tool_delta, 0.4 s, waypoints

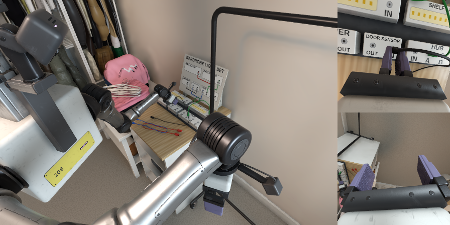R 68 441 245, 0 100 0, -40 0 -92, 94. L -55 822 1135, 45 82 35, 61 0 -80, 12. Base. Camera 937, -7 63 78, 99 12 0

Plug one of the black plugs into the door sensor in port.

R500500500 L496499506500500499488 B500500500
